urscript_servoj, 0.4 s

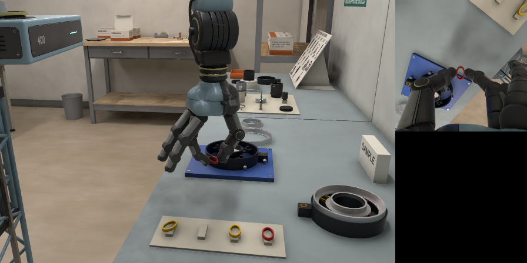R joints -11 46 -16 131 71 12 91, 521 -29 83, 0 0 -100, -95 -32 0, 17, tips 0 -23 175, 30 109 169, 0 18 178, -30 110 168. Torso joints 702. Base. Camera 489 -826 413, 0 95 -32, 100 0 -1
servoj([-0.1960, 0.8064, -0.2852, 2.2826, 1.2402, 0.2175, 1.5821])
rq_move(226)
set_thumb([0.000, -0.023, 0.175])
set_index([0.030, 0.109, 0.169])
set_middle([0.000, 0.018, 0.178])
set_ring([-0.030, 0.110, 0.168])
set_torso([0.702])
set_base([0.000, 0.000, 0.0000])

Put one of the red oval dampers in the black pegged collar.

servoj([-0.4599, 0.8070, -0.3395, 2.2380, 1.1028, 0.2710, 1.6965])
rq_move(251)
set_thumb([0.000, -0.020, 0.174])
set_index([0.030, 0.102, 0.173])
set_middle([0.000, 0.012, 0.176])
set_ring([-0.030, 0.101, 0.173])
set_base([0.000, 0.000, 0.0001])
